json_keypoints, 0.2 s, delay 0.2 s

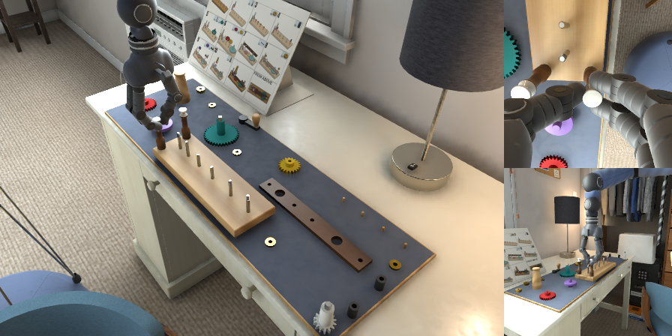R 575 -104 124, 0 0 -100, -98 -18 0, 3, tips 0 -13 176, 15 10 177, -15 14 178. Base. Camera 402 -949 701, 33 67 -66, 89 -45 -1
{"arm": {"points": [575.2, -103.6, 244.1, 586.4, -101.5, 124.1, 564.1, -105.5, 124.1], "thumb": [0.0, -13.2, 176.4], "index": [15.2, 10.1, 177.3], "middle": [-15.2, 13.7, 178.4]}, "base": [0.0, 0.0, 0.000]}

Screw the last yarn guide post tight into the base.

{"arm": {"points": [575.8, -105.7, 242.8, 584.9, -110.7, 122.9, 567.4, -101.2, 122.8], "thumb": [0.0, -7.0, 174.1], "index": [15.2, 6.0, 176.0], "middle": [-15.2, 7.2, 176.1]}, "base": [0.0, 0.1, 0.001]}
